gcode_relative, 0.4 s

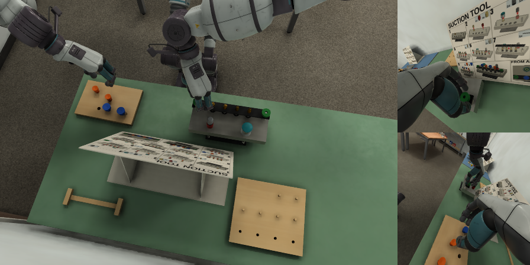R 610 -184 956, 0 0 -100, 17 99 0, 40, tips 22 28 153, 34 89 154, 9 88 155. L 625 155 929, 1 -1 -100, -74 -67 0, 31, tips 22 -32 153, 34 -84 155, 9 -84 154. Base. Camera 1054 271 1772, -35 -10 -93, -19 98 -3

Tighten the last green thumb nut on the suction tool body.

T1 G91 G1 X0.0 Y0.0 Z0.0 A0.0 B0.0 C0.0 S40.0
T2 G91 G1 X0.0 Y-0.1 Z-3.4 A-0.3 B0.1 C2.9 S30.8
